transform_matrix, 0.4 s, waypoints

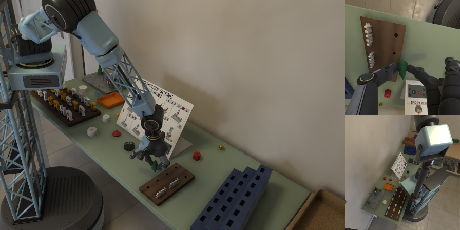R 549 -400 90, 11 14 -98, -64 76 3, 21, tips 0 -24 176, 30 111 168, 0 20 178, -30 111 168. Base. Camera 331 -1312 951, 24 81 -54, 97 -24 8
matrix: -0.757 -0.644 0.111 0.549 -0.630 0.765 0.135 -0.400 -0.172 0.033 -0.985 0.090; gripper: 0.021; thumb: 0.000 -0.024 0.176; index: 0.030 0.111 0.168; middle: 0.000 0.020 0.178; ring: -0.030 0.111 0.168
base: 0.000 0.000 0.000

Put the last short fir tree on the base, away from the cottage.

matrix: -0.759 -0.643 0.100 0.521 -0.631 0.765 0.130 -0.291 -0.160 0.035 -0.986 0.113; gripper: 0.006; thumb: 0.000 -0.018 0.174; index: 0.030 0.098 0.175; middle: 0.000 0.013 0.175; ring: -0.030 0.098 0.175
